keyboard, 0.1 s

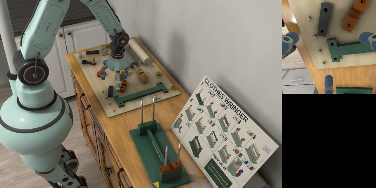R -120 953 1153, -11 99 -2, 95 10 -30, 109, tips 0 -63 147, 54 31 147, -54 31 146. Base. Camera 1061, 0 67 74, 100 -1 0

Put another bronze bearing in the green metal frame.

> d1 f8 w18 q1
